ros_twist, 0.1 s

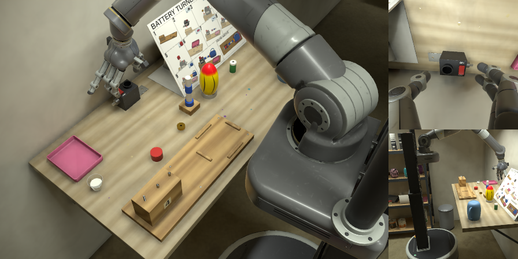R 773 -156 127, 20 -2 -98, 10 99 0, 105, tips 0 -66 176, 30 63 178, 0 63 178, -30 124 158. Base. Camera 2 567 1056, 36 -53 -77, -85 -52 -3

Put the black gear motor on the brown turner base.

twist: {linear: {x: 0.019, y: -0.002, z: -0.049}, angular: {x: 0.00, y: 0.00, z: 0.00}}
gripper: {position: 0.105}
thumb: {thumb_x: 0.000, thumb_y: 0.000, thumb_z: 0.000}
index: {index_x: 0.000, index_y: 0.000, index_z: 0.000}
middle: {middle_x: 0.000, middle_y: 0.000, middle_z: 0.000}
ring: {ring_x: 0.000, ring_y: 0.000, ring_z: 0.000}
cmd_vel: {linear: {x: 0.000, y: 0.000}, angular: {z: 0.00}}
